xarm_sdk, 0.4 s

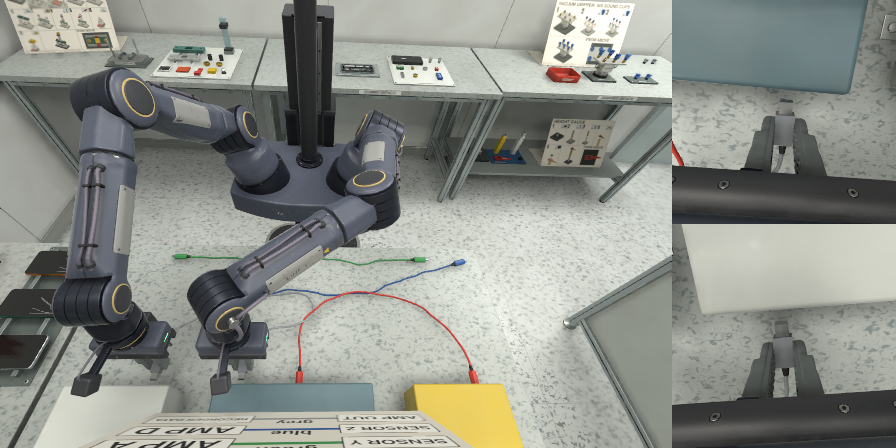R 615 -260 854, 11 2 -99, 2 -100 -2, 16. L 615 -96 853, 12 -1 -99, 2 -100 1, 16. Base. Camera 778 56 1490, -63 4 -77, 0 100 5
right.set_servo_cartesian([615.0, -260.2, 853.9, -178.7, -6.3, 0.7])
right.set_gripper_position(125)
left.set_servo_cartesian([614.9, -95.7, 853.4, 179.4, -7.2, 1.1])
left.set_gripper_position(125)
base.move(0.0, 0.0, 0.0)

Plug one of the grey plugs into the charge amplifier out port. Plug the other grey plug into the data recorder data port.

right.set_servo_cartesian([627.7, -259.9, 853.0, -179.6, -7.1, 0.5])
right.set_gripper_position(0)
left.set_servo_cartesian([627.9, -95.1, 852.4, 179.6, -7.6, 0.6])
left.set_gripper_position(0)
base.move(0.1, 0.0, 0.0)
